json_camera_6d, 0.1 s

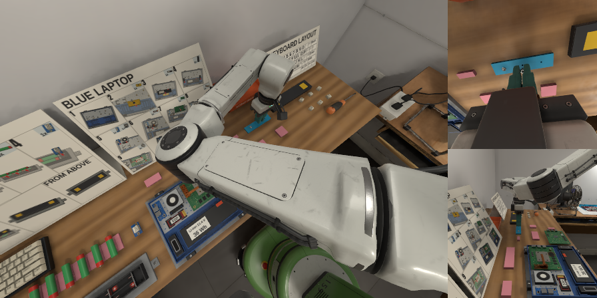R 148 -127 620, 0 38 92, 82 -54 22, 7. Base. Head -35 68. Camera 568, 0 -38 -93
{"arm": {"position": [0.148, -0.127, 0.620], "rotation": [-0.577, -0.755, 0.313, 0.817, -0.535, 0.216], "gripper": 0.007}, "base": [0.000, 0.000, 0.000], "head": [-0.610, 1.185]}

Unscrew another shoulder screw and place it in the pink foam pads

{"arm": {"position": [0.148, -0.123, 0.630], "rotation": [-0.577, -0.755, 0.312, 0.817, -0.535, 0.215], "gripper": 0.000}, "base": [0.000, 0.000, 0.000], "head": [-0.610, 1.185]}
